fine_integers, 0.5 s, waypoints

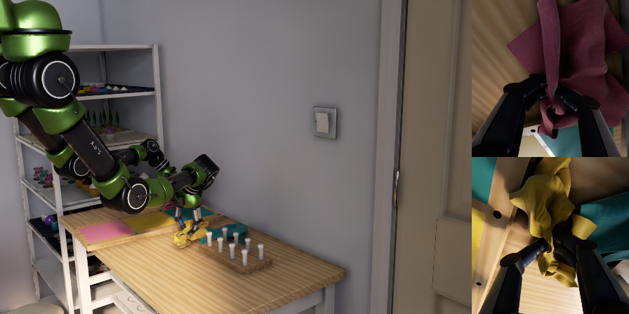R 571 12 799, 0 0 -100, 50 -87 0, 0, tips 0 -10 147, 12 6 147, -12 8 147. L 676 348 797, -1 0 -100, 86 -51 -1, 0, tips 0 7 145, 12 -4 146, -12 -4 146. Base. Camera -204 -1303 1383, 59 78 -21, 80 -60 -3
57125,1207,79906,-30334,-8105,23,0,0,-1004,14667,1151,618,14738,-1152,755,14746,67642,34816,79730,-27273,-15523,73,0,0,658,14493,1152,-432,14592,-1152,-378,14612,0,0,0

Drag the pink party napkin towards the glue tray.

57542,1314,79966,-30373,-7974,38,0,0,2717,12216,1151,-2242,13085,-1152,-2130,13082,67735,35783,79785,-27268,-15678,16,0,0,-2537,12296,1151,2074,13082,-1151,2191,13068,2,-5,0
